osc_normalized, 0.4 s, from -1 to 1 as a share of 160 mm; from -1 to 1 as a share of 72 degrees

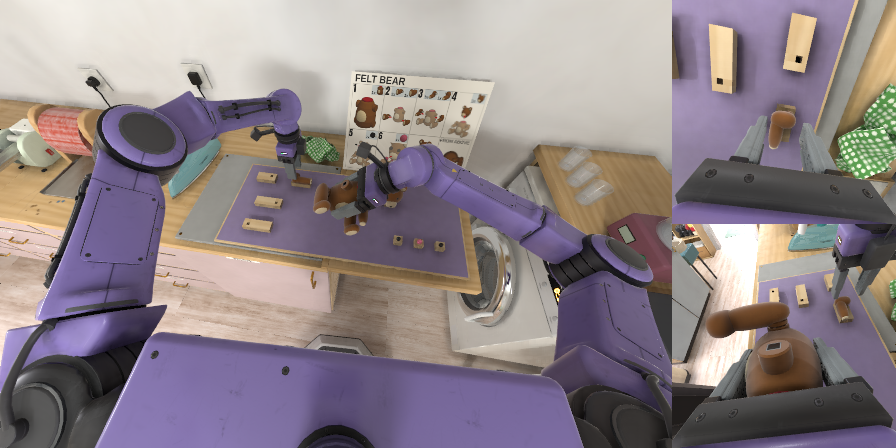R 481 34 149, 0 77 -64, 100 0 -1, 79. L 646 196 77, 1 2 -100, 100 -7 1, 46. Base. Head 6 58. Camera 119 7 615, 53 5 -85, 10 -99 0

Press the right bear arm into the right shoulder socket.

[0.000, 0.000, 0.000, 0.000, 0.000, 0.000, -0.47, -0.003, -0.013, -0.164, 0.001, -0.013, 0.007, -0.28, 0.000, 0.000, 0.000, 0.000, 0.000]
